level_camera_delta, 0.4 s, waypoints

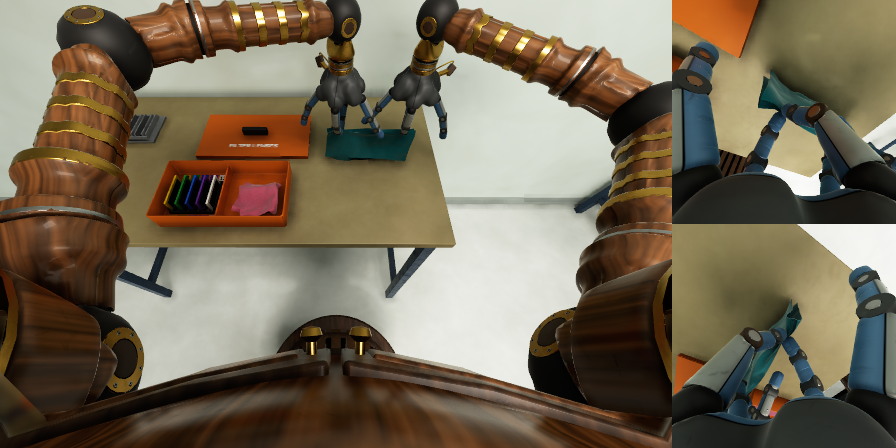R 210 536 629, 1 100 3, -26 3 -97, 0, tips 0 -8 179, 115 0 177, -1 10 178, -124 0 174. L 12 536 628, 1 100 3, 25 -3 97, 0, tips 0 9 179, 116 0 177, 0 -10 178, -124 0 174. Base. Head 0 61. Camera 1530, 0 88 48, 100 0 0

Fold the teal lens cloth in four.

R501549465522500493500t500534474i500500499m501455460r495500497 L500548465522500494500t500466474i500500500m500545460r495500497 B500500500
